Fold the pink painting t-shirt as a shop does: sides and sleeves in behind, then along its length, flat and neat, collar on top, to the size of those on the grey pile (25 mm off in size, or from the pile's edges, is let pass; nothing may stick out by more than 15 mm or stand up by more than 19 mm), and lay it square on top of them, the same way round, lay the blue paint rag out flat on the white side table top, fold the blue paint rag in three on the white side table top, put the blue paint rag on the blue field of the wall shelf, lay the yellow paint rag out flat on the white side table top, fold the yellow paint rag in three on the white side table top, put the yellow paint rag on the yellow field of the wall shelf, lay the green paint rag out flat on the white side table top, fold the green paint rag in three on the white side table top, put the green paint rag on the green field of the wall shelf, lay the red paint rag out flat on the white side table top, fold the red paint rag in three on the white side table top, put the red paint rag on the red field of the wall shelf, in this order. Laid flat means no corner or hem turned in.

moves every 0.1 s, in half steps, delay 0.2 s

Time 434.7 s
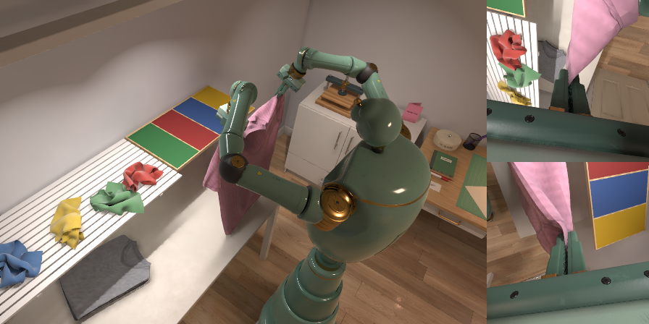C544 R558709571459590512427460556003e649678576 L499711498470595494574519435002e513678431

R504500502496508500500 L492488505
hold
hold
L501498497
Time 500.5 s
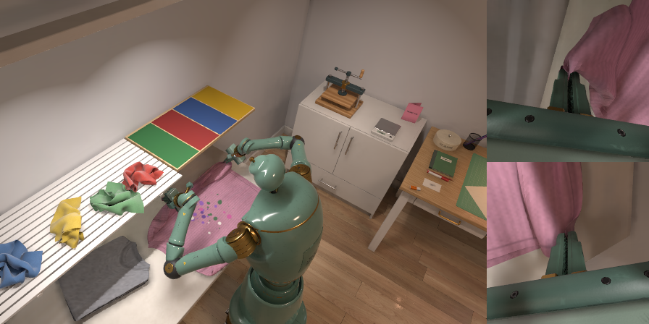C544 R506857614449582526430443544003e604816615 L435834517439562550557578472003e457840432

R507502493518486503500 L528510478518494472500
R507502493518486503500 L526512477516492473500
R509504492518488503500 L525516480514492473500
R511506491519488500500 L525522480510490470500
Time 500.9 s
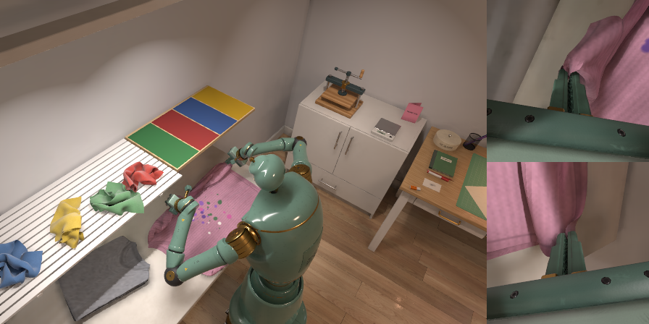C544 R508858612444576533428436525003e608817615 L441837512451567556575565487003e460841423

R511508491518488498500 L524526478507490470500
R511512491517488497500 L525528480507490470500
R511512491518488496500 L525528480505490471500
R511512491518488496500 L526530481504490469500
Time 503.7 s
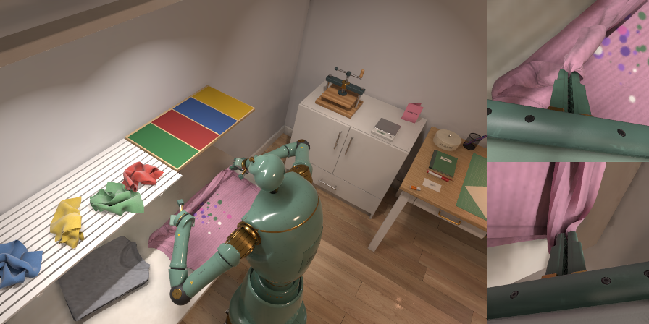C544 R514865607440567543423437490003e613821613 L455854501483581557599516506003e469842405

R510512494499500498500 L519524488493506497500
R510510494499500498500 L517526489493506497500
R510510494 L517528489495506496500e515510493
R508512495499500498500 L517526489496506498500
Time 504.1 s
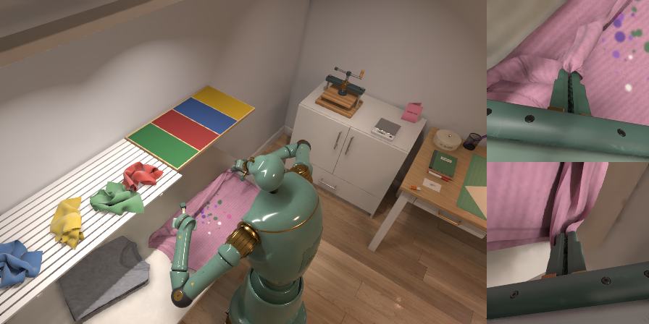C544 R516867606441568542422438490003e614821613 L459858499488583554599514501003e470842403

R508512495 L515526490494506499500
R507512496499500498500 L514528492
R507510496499500498500 L512530493497504499500
R507510496499500498500 L510528494497504499500
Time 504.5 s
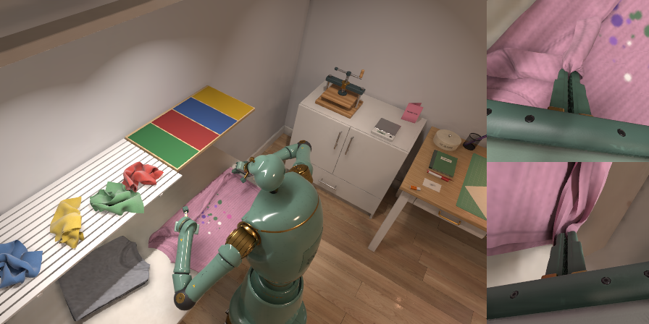C544 R518870605441569542421439491003e615822612 L463865496492586551599512495003e473844401

R505508497499498498500 L507522496497504499500
R503506498 L505514497
R502502499499500498500
R502500499
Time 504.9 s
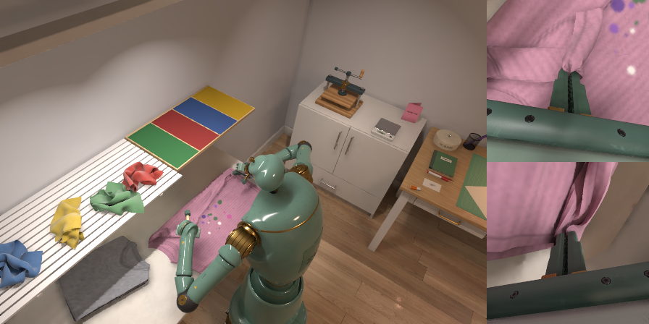C544 R519872604442570541421440491003e615822612 L465870495494586550599511493003e475845400

hold
hold
hold
R500498500500500500519 L500498500500500500521
R502496499 L502498499
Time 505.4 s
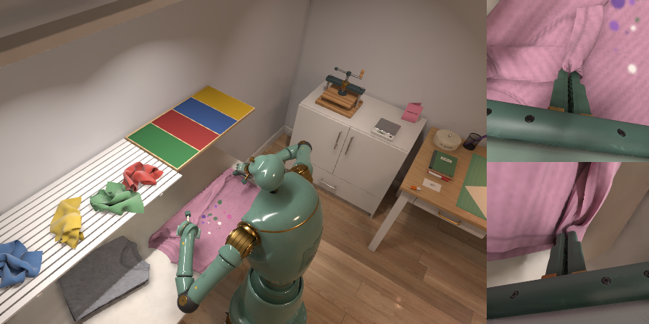C544 R519873604442571541420440491003e615822612 L465871495494587550599511493003e476846400

L502496499
R501496497 L501494497
R506490494 L499488494e498496497
R511482491501500502506e506486501 L496478490500500500509
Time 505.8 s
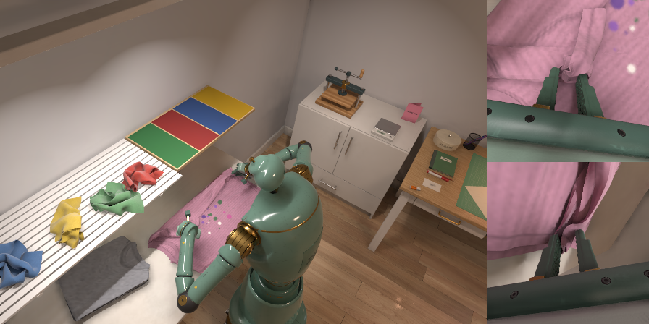C544 R519872604443571541420440492022e616822612 L465871495494587550599511493024e476845400

R508474490502498499500 L485464488500496500500
R502468487504496495500 L471456487503490501500
R488470489507492493500 L457462491504482500500
R476470489508488490504 L447466498504474500500
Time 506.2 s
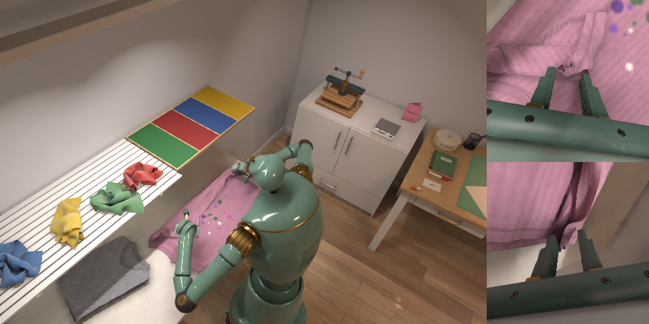C544 R521867602443571541420441489028e616820613 L462864493492586550599511496033e473840397

R470474493507486489500 L443470503504470500500
R464476492507486489500 L438474506504470500500e486500518
R461480491510486489500 L435478510504470500500
R459484490510486489500 L436484514506470501500
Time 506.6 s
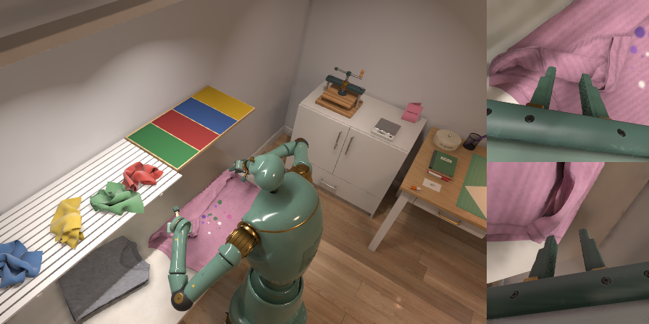C544 R514861600444573539417449478032e607819615 L449857493482585550598510517033e470837399

R457492491508486490500 L433492518507472503500
R456496490508486490504 L432498519508472502500
R456500490508486490500 L430504520507470500500e492526540
R455500488507486493500 L431508522507470500500
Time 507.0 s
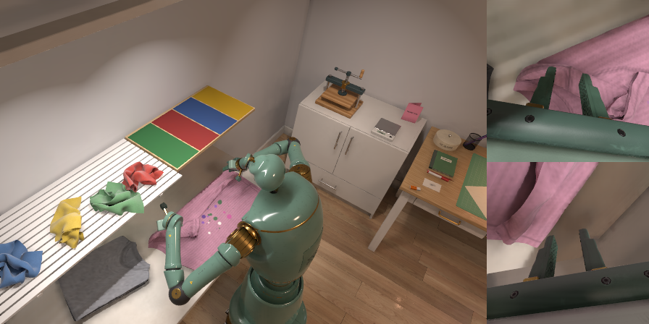C544 R506859598446575539416456467032e599819615 L436855496472583549593510536033e467839404

R455500488507486493497 L434508522508472502500
R458500489509488492500 L436508521507472503500
R466500491507490493500 L450506517506478501500
R477500493502492496500 L467504511504484502500
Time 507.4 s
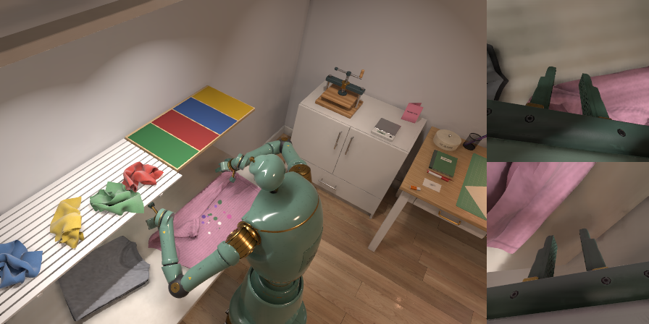C544 R494860596448576538418466455033e584820614 L419857502461580546581507558033e465844416

R491498496502496499500 L484500505
R499498498 L496498500501498502500
hold
L502500499
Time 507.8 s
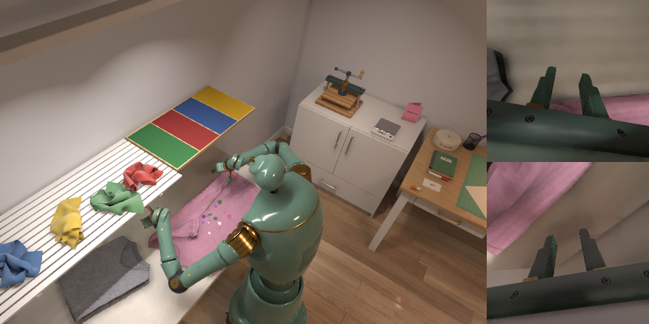C544 R491860595448576538419468451033e581820613 L414858503457579544577506564033e464845419

hold
hold
R501506497 L502506499
R501516497 L502516499
R500526496502498499500 L503528501
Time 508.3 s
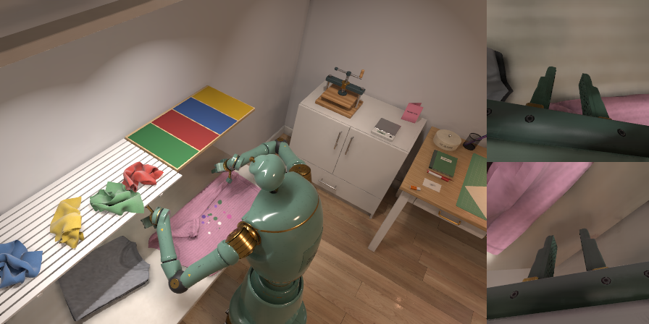C544 R491860595448576538419468451033e581820613 L415858503457579544576506564033e464845419

R499532491502496499500 L505538504e515524502
R500534488 L507542503
R503534489502498499500 L507538500
R509530485503496498500 L515532493
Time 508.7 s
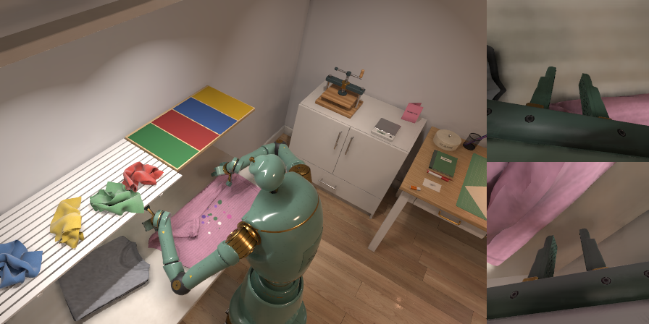C544 R491866593448577537419469450033e581823612 L415865504457579544577506564033e467849419

R514528482503494498500 L524526485
R520520478502494499500 L528516478501500497500
R521512477 L529510475
R521506477499496498500 L530506469501500497500
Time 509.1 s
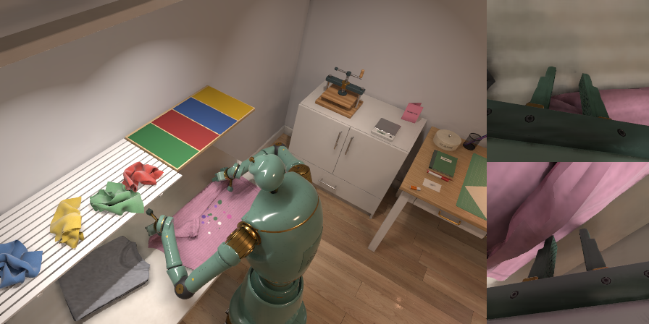C544 R493873589447576537421471446033e582828611 L420872501457579544577505564033e471852414

R520502478 L529504468500500496500
R522500479499496498500 L529502468499502494500
R523500481499496498500 L528500469501502494500
R527500479496496498500 L529498468500502493500e516484462
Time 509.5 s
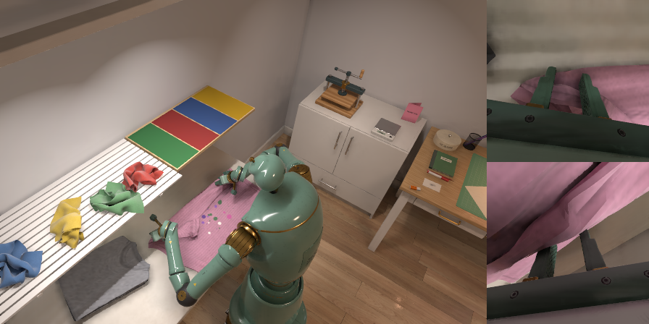C544 R497874585447577535422471445033e583828611 L425873495459580544577504564033e474850408

R530498477496496498500 L531496467500502493500
R533498477496496498500 L531496467500502493500
R534494479495496496500 L528496469497502492500
R530484488492496495500 L523486476497502492500
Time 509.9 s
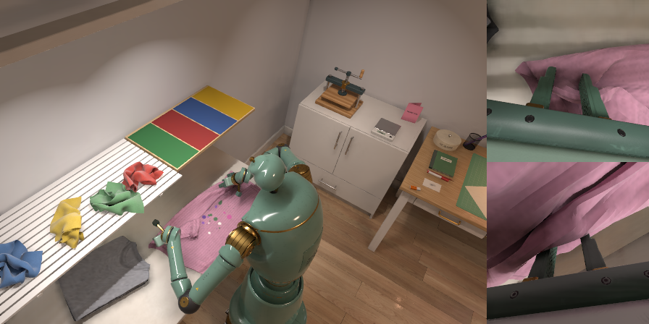C544 R503874580447578532423471443033e586828611 L432873488464581545578499563033e477846399

R527476497490500495500 L519474486497502492500
R525470506488502496500 L518468491497502492500
R522468510488502496500 L516466492499500494500
R521466508490500495500 L516468492499500494500
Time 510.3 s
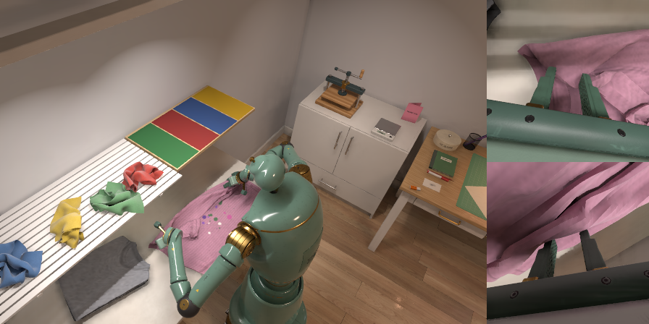C544 R510870578449582526423470444033e591826613 L437869483469584544578496562033e477839393

R520466506490500495500 L515468493497502492500
R518472506491502496500 L512474497499502494500
R513480506493502497500 L509482499500502496500
R507488503496500498500 L503490498
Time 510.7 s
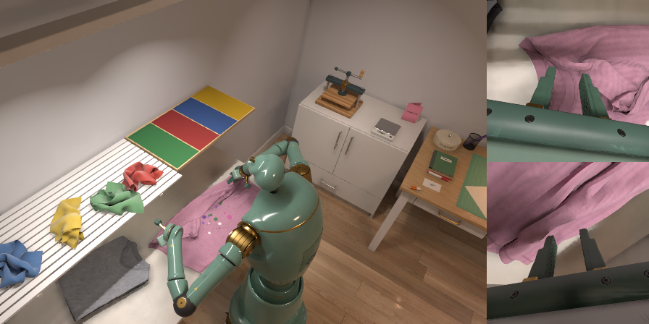C544 R515863580452586519422468447033e598818615 L440862482474586544579493561033e474831391

hold
hold
hold
hold
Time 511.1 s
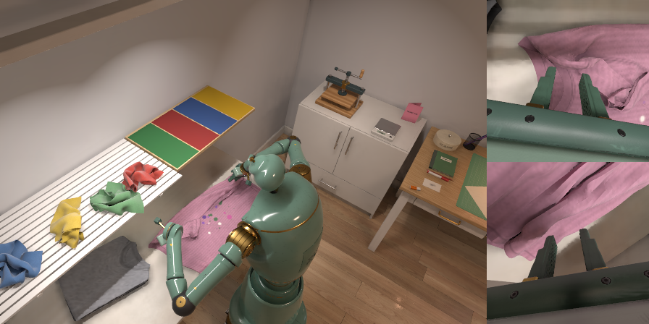C544 R516861581453586518421468448033e599817615 L440861482475586544579492561033e473829390

hold
R500500500
R500502500
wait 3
R499502503503496498505 L504498502498506501500
R497506507507490496515 L505496504497512502505e497506507
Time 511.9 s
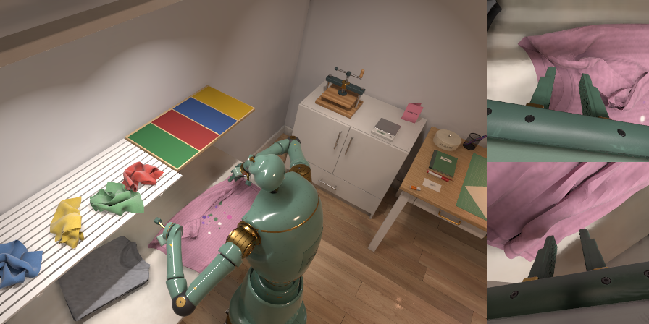C544 R516862581453587518421468447033e599817615 L440861482475586544579492561033e473830390

R494510513511484491500 L504494507496520505500
R492514517516480488509 L506492510494528509504
R488514519518476487500 L507494512492532510500
R487514517518476487510 L507492512493532507500
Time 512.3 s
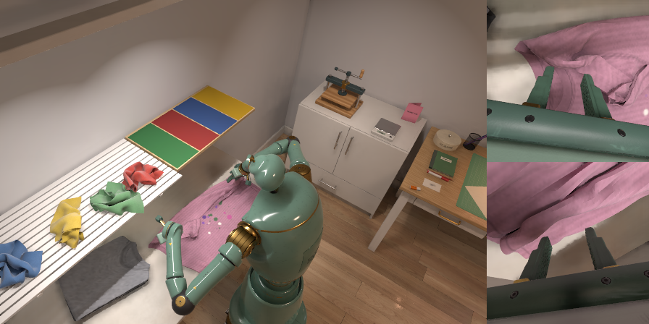C544 R514864584456588520426477437057e597817615 L442860483478587544587497549037e472830392

R489516516518476487500 L507492512493530507500
R491516515518478487505 L506492510494530509504
R491520515515482490500 L506492510494532509500
R491524512510488494500 L507492512493530507500e488512522
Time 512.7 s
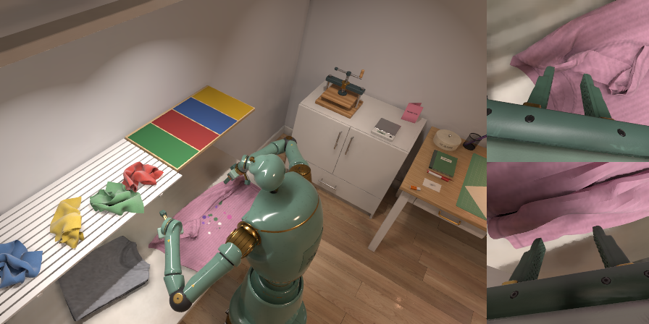C544 R511868587462589524437494422072e592818615 L443858486483588543596505527041e469831395

R491528508505494497500e492508498 L507492512493530507500
R491528508 L507494512494532509500
R489524509 L506494510494532509500
R487520513 L509496511494530509506
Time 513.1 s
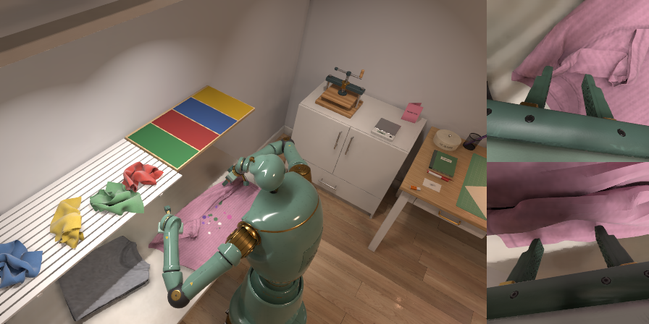C544 R509873589463589526442500419072e591820615 L444857488488590542599511506041e467832399

R481510519 L511496510495530510500
R476502522 L511498510495530510497
R476500522 L511500510497530511500
R476500522 L512502511497532511500
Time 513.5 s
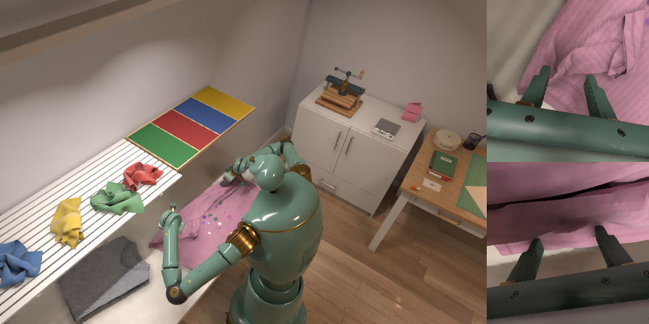C544 R506876593463589526442500419072e589822614 L446856490491591541597518481045e465833402

R477496519 L512500509496532509500e496514517
R479490515500500500497 L512500509496530509500
R491480508 L511500510497530511500
R503470501501500502496 L514500510497530511500
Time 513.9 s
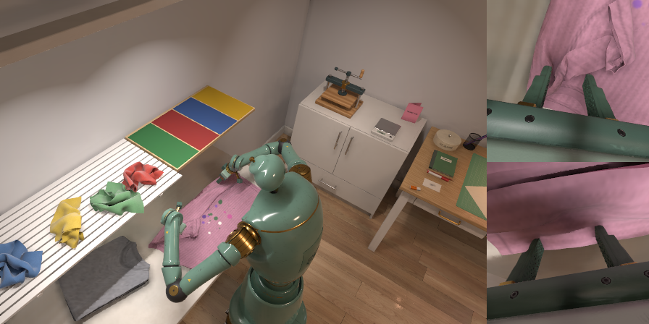C544 R500876597463589526442500419072e587821614 L448857493494591540588524459044e464835406

R512466497 L514500510496530509500
R515466498 L514502510495532510500
R517468497 L512502509495532510500
R517470497500500500495 L512500509496528509500
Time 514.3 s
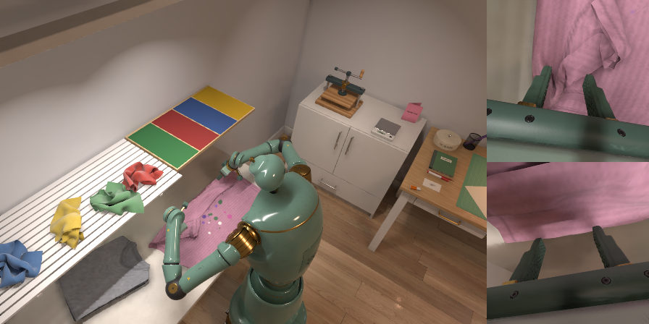C544 R501869598463589526442500419066e588818615 L451857495496592538571530436044e463837410

R516468495 L510500508498522508500
R514470496 L508502505499516506500e502512511
R511476498 L503500501499510503500
R509484499
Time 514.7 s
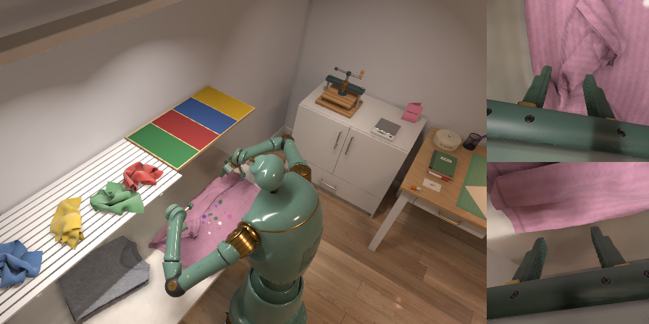C544 R505862597463589526442500419061e590814616 L453857497497593537557532424044e463839413

R504492500
hold
hold
L496502498500494496500
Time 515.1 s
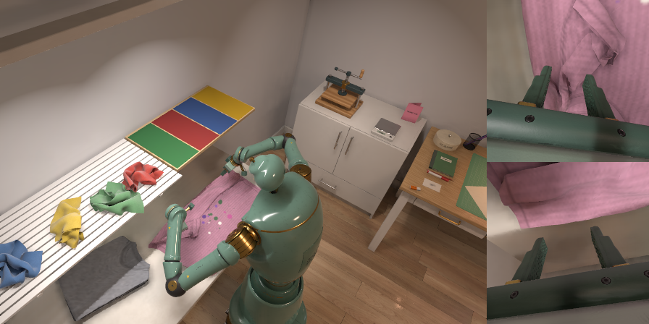C544 R506860597463589526442500419061e591813616 L453857497497593537555532423044e463839413

L490504495499490491500
L481508493499484487500
L476512491498480482500
L473514491499478479500
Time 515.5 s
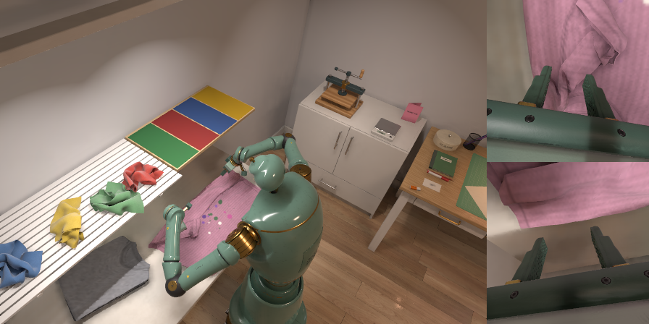C544 R506860597463589526442500419061e591813616 L450858496500593536563528427044e463839412

L470512490497478480500
L473514491497478480500
L476518491498478482500
L480524494500486488500
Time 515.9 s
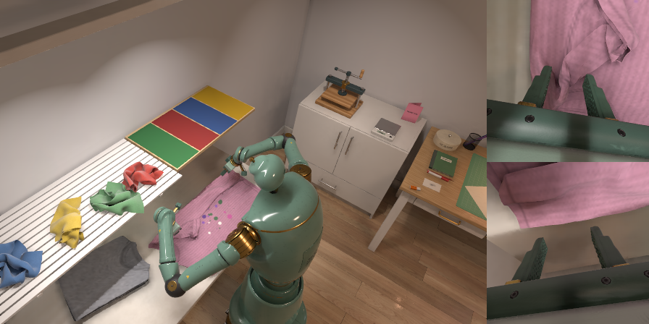C544 R506860597463589526442500419061e591813616 L445861495508593536576518437044e462838412

L485528495
L491534496
L492534495e514524503
L493528497
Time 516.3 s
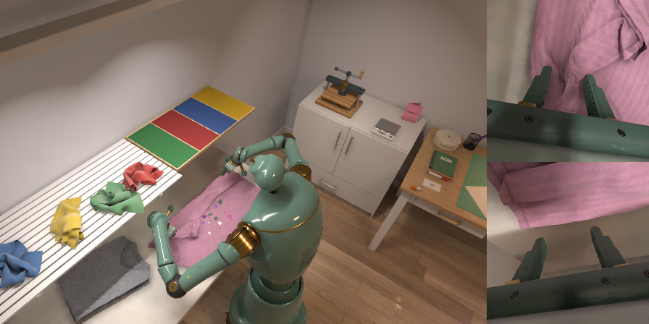C544 R506860597463589526442500419061e591813616 L441867493512592536582512444044e463839412

L496518498
L500510500
hold
hold
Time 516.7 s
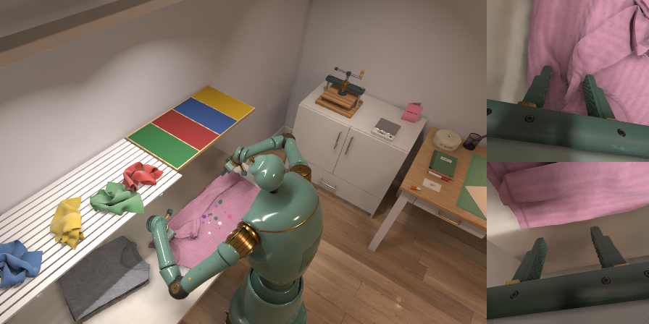C544 R506860597463589526442500419061e591813616 L440873493511592536582512444044e466843412

L502498499500500500489
hold
hold
hold
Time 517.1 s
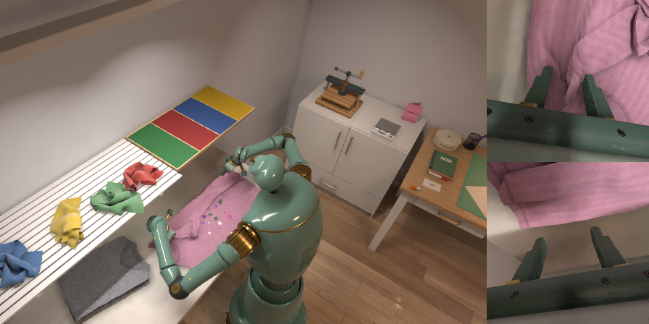C544 R506860597463589526442500419061e591813616 L440873493511593536582512444033e466844412

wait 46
L500500500500500500490
hold
L502498499500500500497
hold
hold
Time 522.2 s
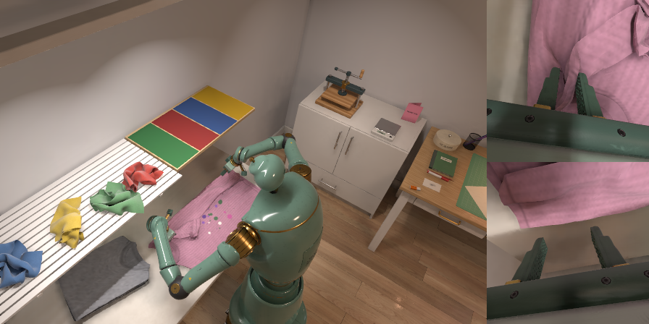C544 R506860597463589526442500419061e591813616 L440873493512593536582512444023e466844412

L500500500500500500490
hold
hold
hold
